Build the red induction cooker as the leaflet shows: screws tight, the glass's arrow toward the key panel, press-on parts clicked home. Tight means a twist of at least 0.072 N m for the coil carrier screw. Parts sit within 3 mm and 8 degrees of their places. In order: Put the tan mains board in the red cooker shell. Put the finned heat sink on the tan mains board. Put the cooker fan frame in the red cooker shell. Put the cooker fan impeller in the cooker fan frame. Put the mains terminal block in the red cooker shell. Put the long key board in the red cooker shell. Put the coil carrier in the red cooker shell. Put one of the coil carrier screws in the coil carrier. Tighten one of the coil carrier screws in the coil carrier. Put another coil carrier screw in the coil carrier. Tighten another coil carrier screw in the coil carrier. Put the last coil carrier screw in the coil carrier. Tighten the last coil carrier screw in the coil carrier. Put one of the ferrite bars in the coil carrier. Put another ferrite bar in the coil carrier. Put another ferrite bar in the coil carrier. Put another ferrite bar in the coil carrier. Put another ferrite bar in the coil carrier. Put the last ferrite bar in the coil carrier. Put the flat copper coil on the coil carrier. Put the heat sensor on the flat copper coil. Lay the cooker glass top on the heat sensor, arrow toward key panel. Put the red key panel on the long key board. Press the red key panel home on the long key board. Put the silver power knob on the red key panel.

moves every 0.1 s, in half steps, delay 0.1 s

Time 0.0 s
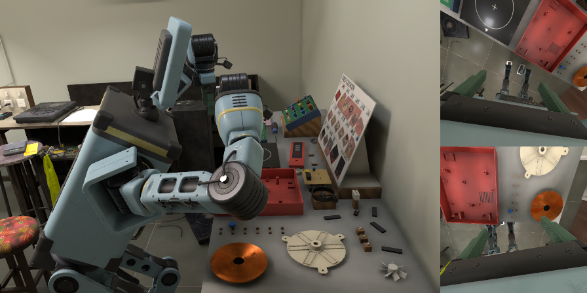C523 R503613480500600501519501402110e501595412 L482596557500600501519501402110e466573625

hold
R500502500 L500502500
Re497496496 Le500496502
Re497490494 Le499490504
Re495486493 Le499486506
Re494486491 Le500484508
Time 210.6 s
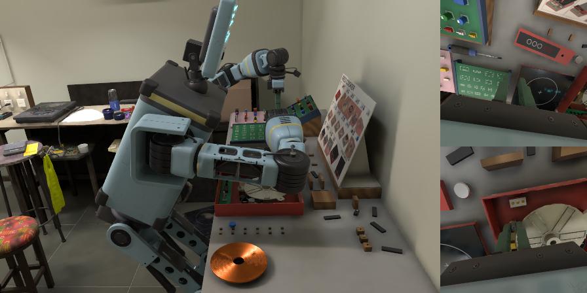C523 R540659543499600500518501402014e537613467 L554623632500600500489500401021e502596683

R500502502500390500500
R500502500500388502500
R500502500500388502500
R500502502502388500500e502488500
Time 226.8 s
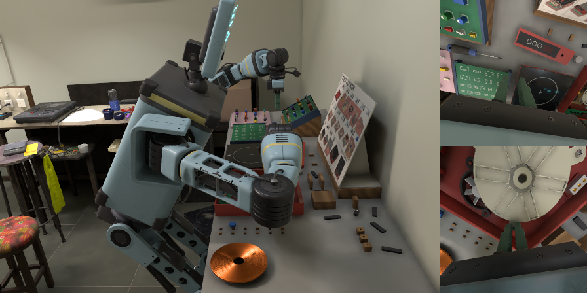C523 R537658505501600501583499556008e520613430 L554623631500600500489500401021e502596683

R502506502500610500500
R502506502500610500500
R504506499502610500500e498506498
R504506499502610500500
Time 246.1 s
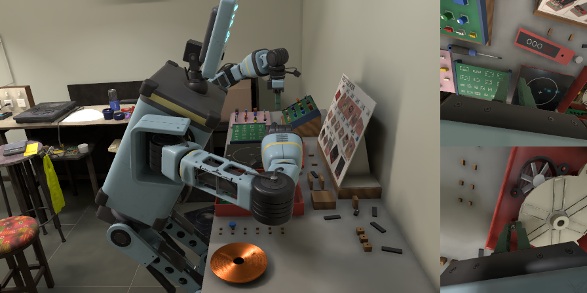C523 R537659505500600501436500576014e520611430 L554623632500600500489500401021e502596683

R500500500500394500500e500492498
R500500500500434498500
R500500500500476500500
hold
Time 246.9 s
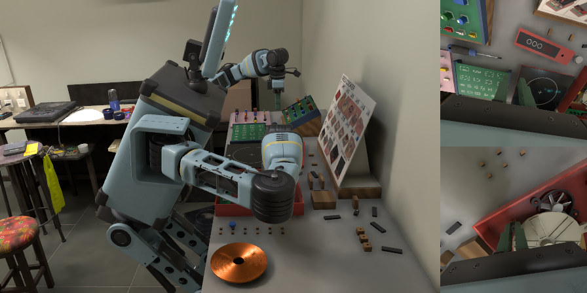C523 R537659505500600500407500536008e520610430 L554623632500600500489500401021e502596683

R500500500500506500500
R500500500500546500500
R500500500500588500500
R500502500500608500500e500502500
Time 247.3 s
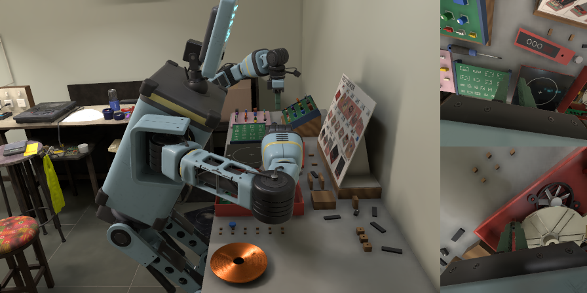C523 R537659505501600500423500564008e520611430 L554623632500600500489500401021e502596683

R500502500500610500500
R500502500500610500500
R500502500502612500500
R500502500502612500500e497504496
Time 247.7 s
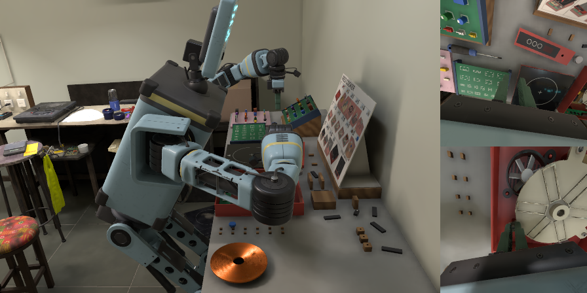C523 R537659505501600501495499600008e520612430 L554623632500600500489500401021e502596683

R500502500500612500500
R500502500500612502500
R500502500500614502500
R500502500500612502500e500504500
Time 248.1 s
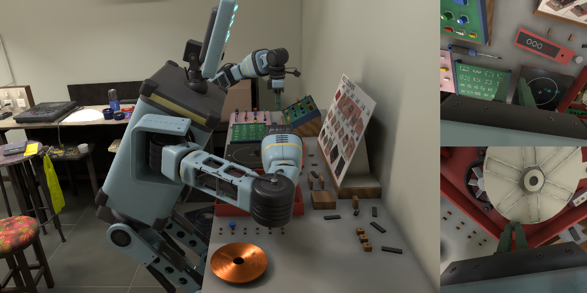C523 R537659505501600501570499571008e520613430 L554623632500600500489500401021e502596683

R500502500500612500500
R500502500500612500500
R500502500500612500500
R500502502500612500500e500504500
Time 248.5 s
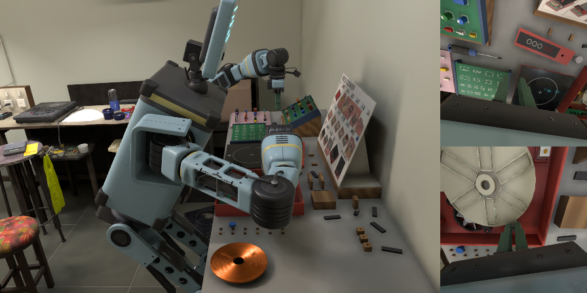C523 R537659505501600500600499496008e520615430 L554623632500600500489500401021e502596683

R500502502500612500500
R500502502502612500500
R500502502502612500500
R500502502502612502500e498506500
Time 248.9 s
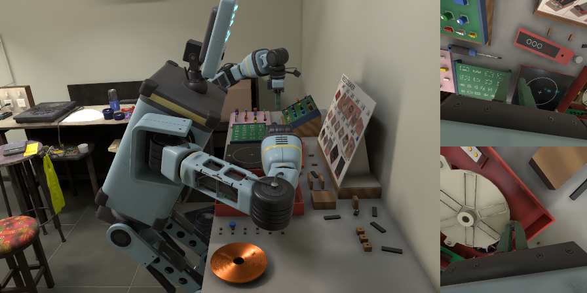C523 R537659505501600500565500424008e520616431 L554623631500600500489500401021e502596683

R502502502502612502500
R502502502500612500500
R502502502500612500500
R502502500502614500500e498506500
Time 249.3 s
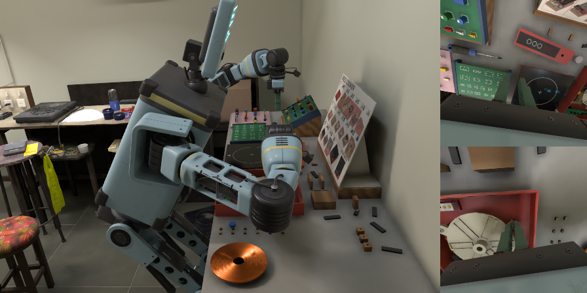C523 R537659505500600500487500401008e520617431 L554623631500600500489500401021e502596683

R502502500502614500500
R502504500500612500500
R500504500500612500500
R500504500500612500500e498508500
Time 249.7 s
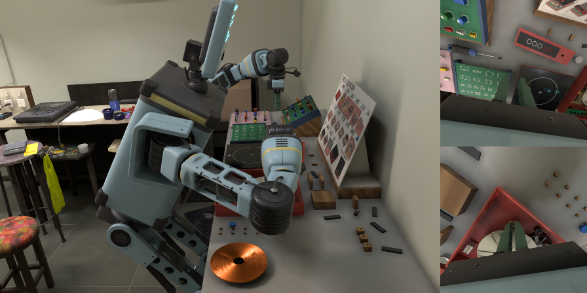C523 R537659505501600501418501443008e520619431 L554623632500600500489500401021e502596683

R500504500500604500500
R500504500500566500500
R500504500500526500500
hold
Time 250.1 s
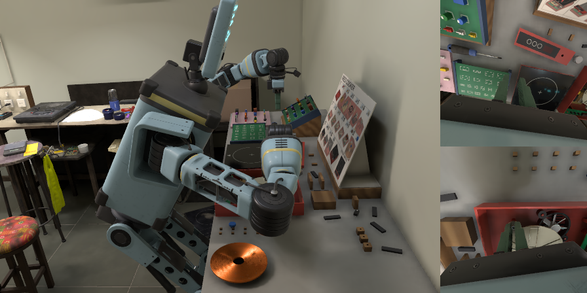C523 R537659505501600500401501490008e520620432 L554623632500600500489500401021e502596683

hold
R500504500500500500515
R500504500500498500506
hold
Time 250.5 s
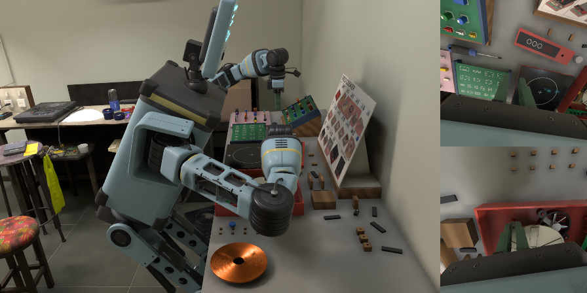C523 R537659505501600500401501490014e520620432 L554623632500600500489500401021e502596683

hold
R500504500500492500500
R500504500500454500500
R502504500500412500500
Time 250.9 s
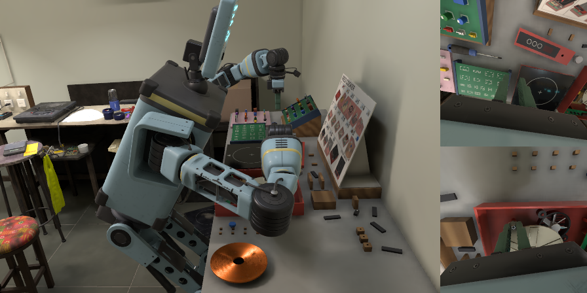C523 R537659505501600500403501477014e520620432 L554623632500600500489500401021e502596683

R502504500500392500500e501486496
R502504498500388500500
R502502498500388500500
R504502497500390500500
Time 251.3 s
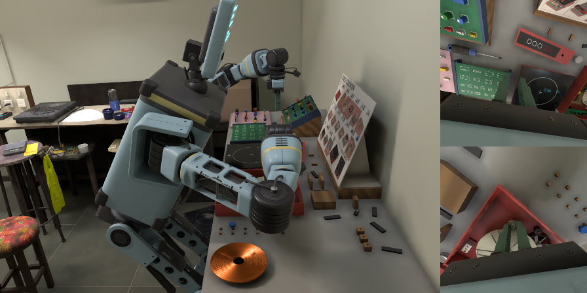C523 R537659505500600500450501413014e520618431 L554623632500600500489500401021e502596683

R502502500500388500500
R502502500500388500500
R502502500502390500500e500488498
R502502500502388500500
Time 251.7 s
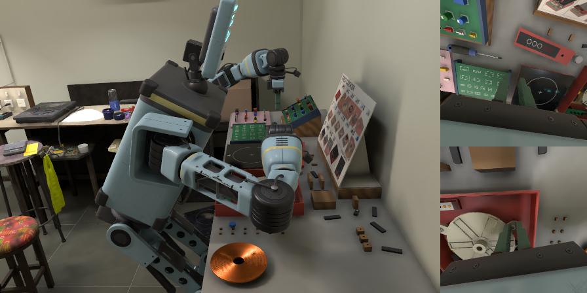C523 R537659505500600501529501404014e520616431 L554623632500600500489500401021e502596683

R500502500500388498500
R500502502500390498500
R502502502500390500500
R500502500500388500500e500490498
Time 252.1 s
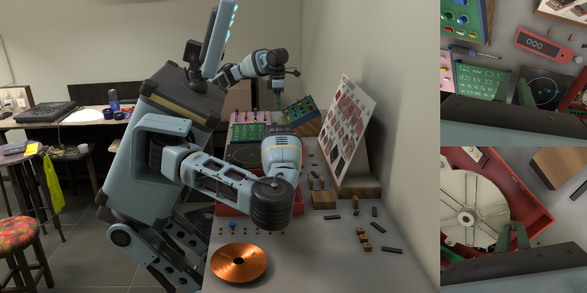C523 R537659505500600501590500457014e520615431 L554623632500600500489500401021e502596683

R500502500500388500500
R500502500500388500500
R500502500500390500500
R502502500500388500500
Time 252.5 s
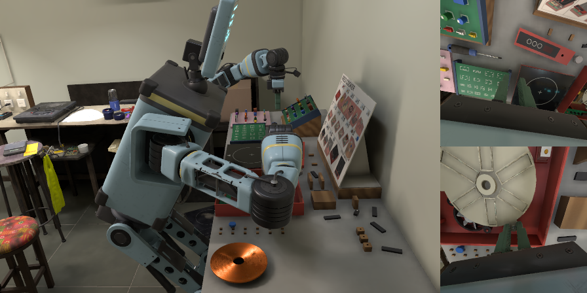C523 R537659505500600500593500537014e520614430 L554623632500600500489500401021e502596683

R502502502502390500500e499492496
R500502502502390500500
R500502500500388498500
R500502500500388498500
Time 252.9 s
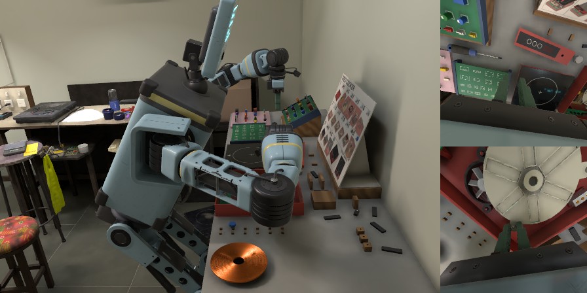C523 R537659505500600501536499593014e520612430 L554623632500600500489500401021e502596683

R500502500500390500500
R502502500500390500500e502490500
R502502500500390498500
R502500500502390498500
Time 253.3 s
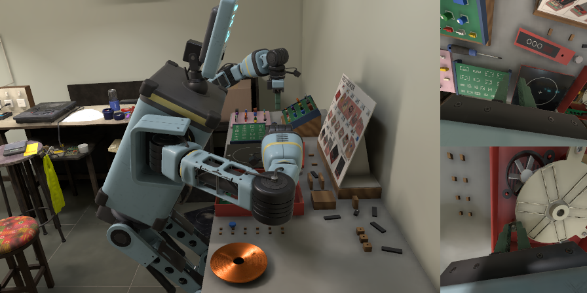C523 R537659505501600500457500590014e521611430 L554623631500600500489500401021e502596682

R500500500500388500500
R500500500500396500500
R500500500500434500500
R500500500500476500500
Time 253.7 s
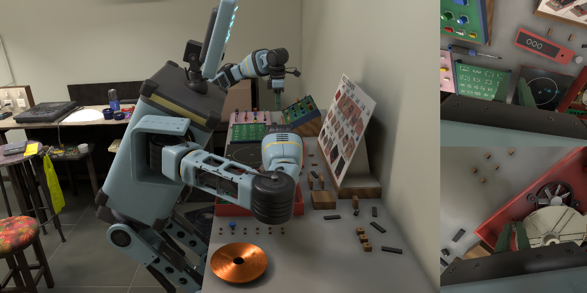C523 R537659505501600501409500542014e520611430 L554623632500600500489500401021e502596682

R500502500500496500486
hold
hold
hold
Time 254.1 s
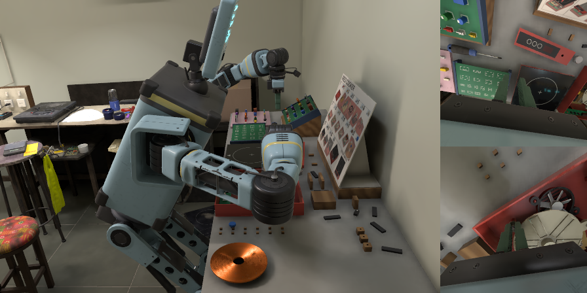C523 R537659505501600501408500540008e520611430 L554623632500600500489500401021e502596682

R500500500500526500500e500494498
R500500500500570500500
R500500500500600500500
R500502500500608500500
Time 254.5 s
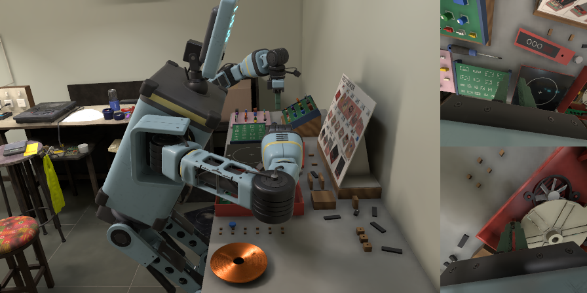C523 R537659505501600500434500575008e520611430 L554623632500600500489500401021e502596683

R500502500500610500500e500504502
R500502500500612500500
R500502500502612500500
R500502500500610500500
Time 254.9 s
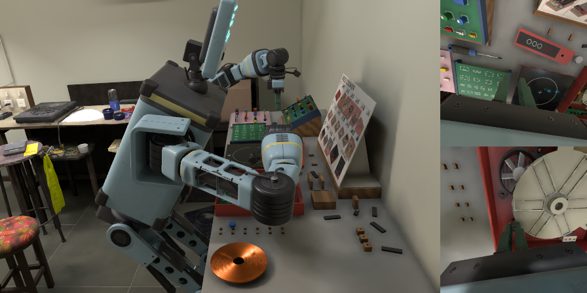C523 R537659505501600500510500600008e520612430 L554623632500600500489500401021e502596683

R500502500500612500500e500502500
R500502500500612502500
R500502500500612502500
R500502500500612500500
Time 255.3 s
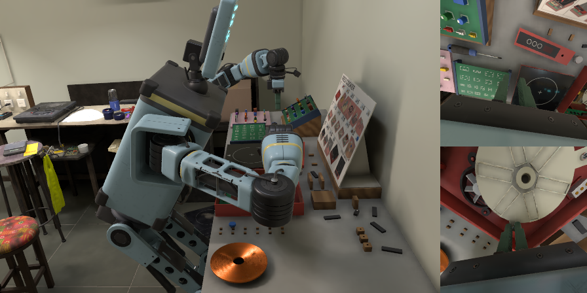C523 R537659505500600501580500560008e520613430 L554623632500600500489500401021e502596683

R500502502500610500500e500504500
R500502502500610500500
R500502502500610500500
R500502502502612500500
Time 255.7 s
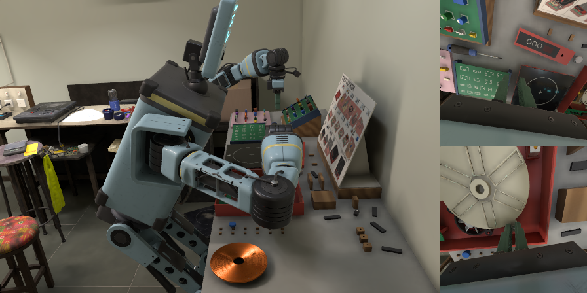C523 R537659505501600500599499484008e520614431 L554623632500600500489500401021e502596683

R500502500502612500500e498504498
R500502500500612502500
R500502500500612502500
R500502500500612500500
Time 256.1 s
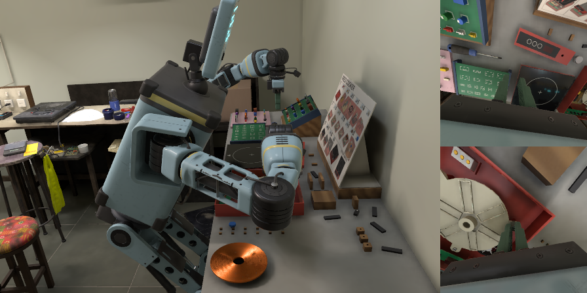C523 R537659505500600501555500416008e520616431 L554623632500600500489500401021e502596683

R500502500500612500500
R500502500500612500500e500502500
R500502500500612500500
R500502500502612500500
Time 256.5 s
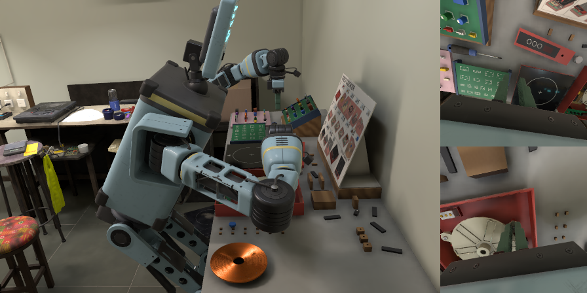C523 R537659505501600500476500403008e520617431 L554623632500600500489500401021e502596682

R500504500502612500500
R500504500500612502500
R500504502500612502500e500504502
R500504502500612500500
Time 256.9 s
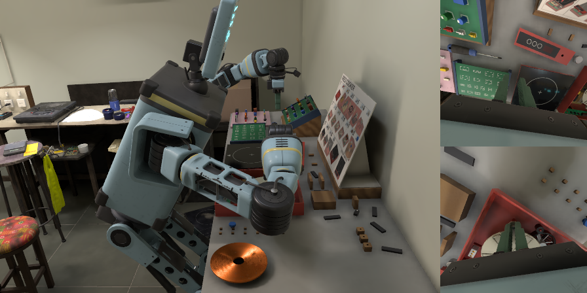C523 R537659505500600500412500452008e520619431 L554623631500600500489500401021e502596682

R500504502502588500500
R500504500502544500500
R500504500500512500500
hold
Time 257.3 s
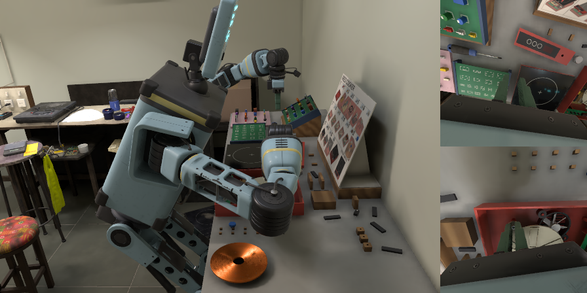C523 R537659505501600501401501489007e520620431 L554623632500600500489500401021e502596683

hold
R500504500500500500514
R500504500500500500508
hold
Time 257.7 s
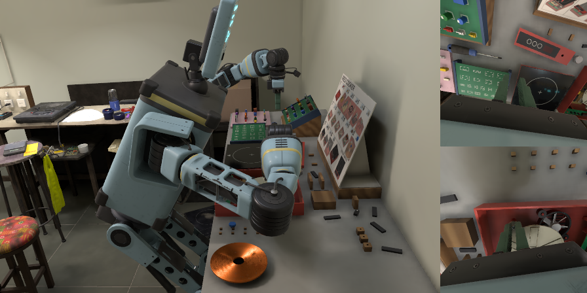C523 R537659505501600501401501490016e520620431 L554623632500600500489500401021e502596683

hold
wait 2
R502486500500498500500
R506470497500492500500e506468497
R524468489500472500500e505452493
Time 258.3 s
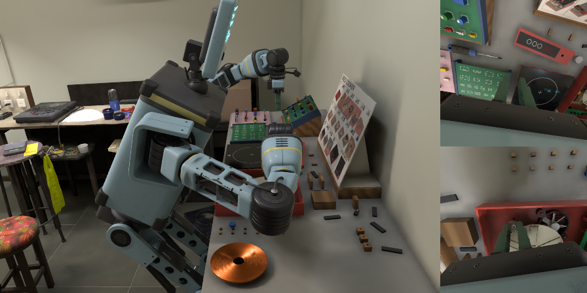C523 R537656505501600501401501488015e520617431 L554623632500600500489500401021e502596683

R543476481500450500506e500462492
R554484475500438500500
R558492473500434500500
R560496472500432500500
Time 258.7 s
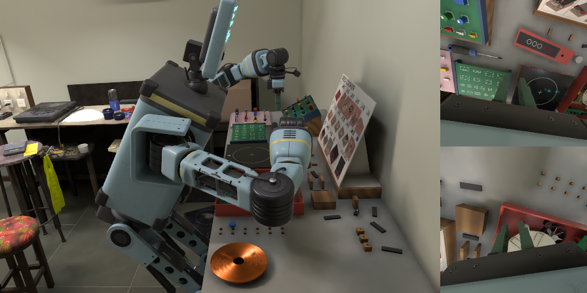C523 R548652500500600501414500448021e520612430 L554623632500600500489500401021e502596683

R560498474500432500500
R558500475500432500500
R558502473498432498500
R558506473498432498500
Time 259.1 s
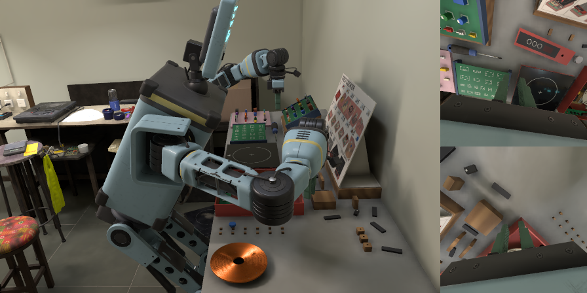C523 R561652494500600500450500413021e520611430 L554623632500600500489500401021e502596683

R558510475500432500500e505490505
R554520475500434500500
R548528476500442500500
R531536484500462500500
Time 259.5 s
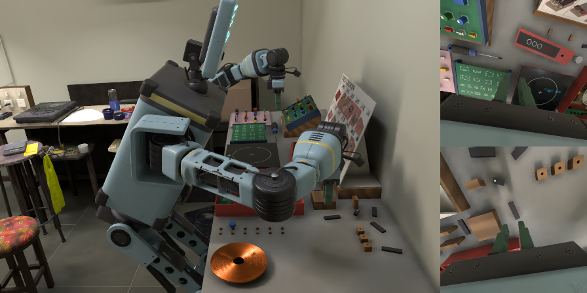C523 R572656489500600500495500400021e522611432 L554623632500600500489500401021e502596683

R515532493500480500500
R506520499
hold
hold
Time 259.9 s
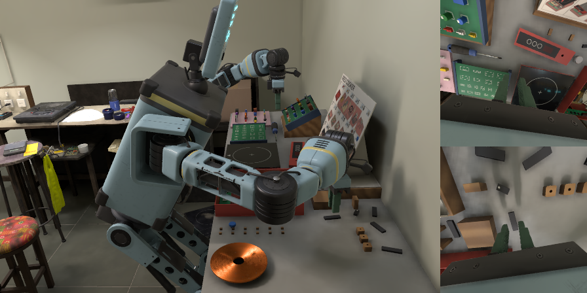C523 R574660488499600500504500400021e522613432 L554623632500600500489500401021e502596683

hold
R496516501500500498500
R494532501
R496538501
R498532500
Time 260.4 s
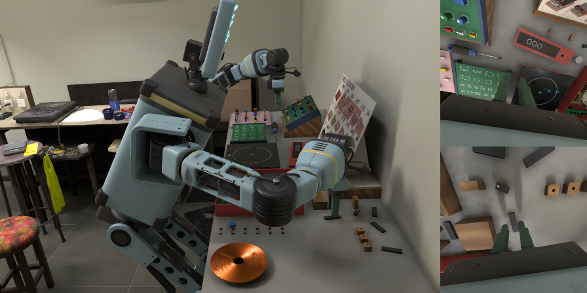C523 R574665488500600500504500400021e521615432 L554623632500600500489500401021e502596683

R498520500
hold
hold
R500500500500500500478
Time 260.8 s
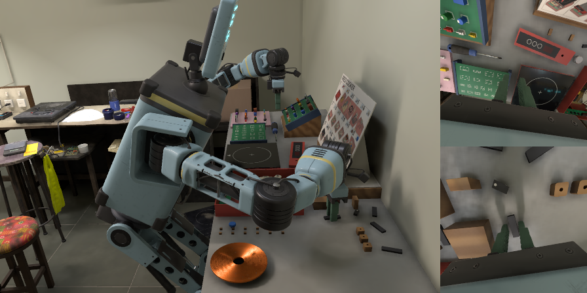C523 R573668488500600500504500400021e521616432 L554623632500600500489500401021e502596683

hold
hold
hold
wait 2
R500482500
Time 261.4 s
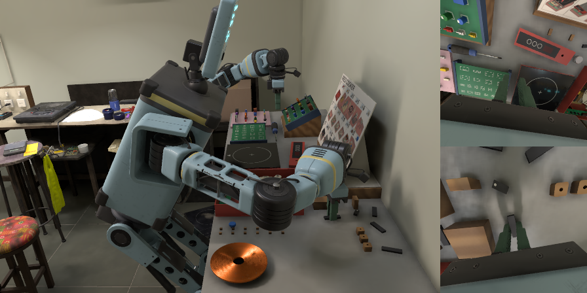C523 R573668488500600500504500400013e521616432 L554623632500600500489500401021e502596683

R498462502500502500500
R490442510500506500500
R476434521500512500500e506468501
R454440537500524500500e504472499
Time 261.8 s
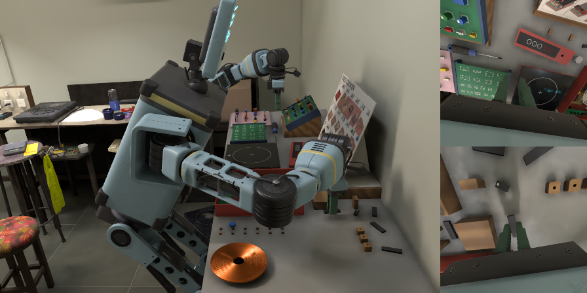C523 R572659490500600500501500400013e522612432 L554623631500600500489500401021e502596683

R437458553500534500500e507484507
R426478561500538500500
R421490566500540502500
R421498566500540502500
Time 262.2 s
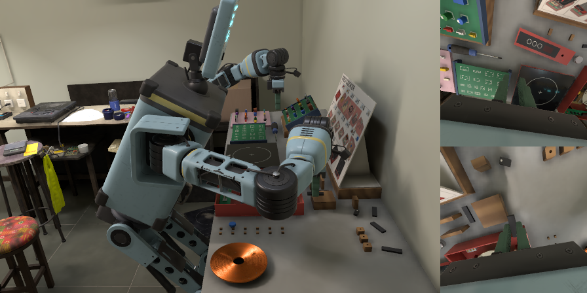C523 R558651501501600499476500403013e524610434 L554623632500600500489500401021e502596683

R423502564500540500500e517504527
R428506559500538500500e520484529
R435510553500534500500e520480529
R454516537500524502500
